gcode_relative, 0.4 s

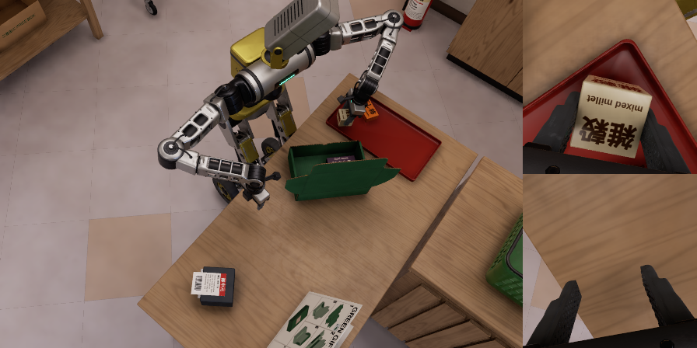R 336 -335 872, 0 0 -100, 100 0 0, 60. L 283 208 862, -12 -17 -98, -81 58 0, 56. Base. Camera 817 -807 2448, -31 32 -90, 65 76 5

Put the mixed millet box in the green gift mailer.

T2 G91 G1 X-1.0 Y1.1 Z31.9 A0.0 B0.0 C0.0 S46.6
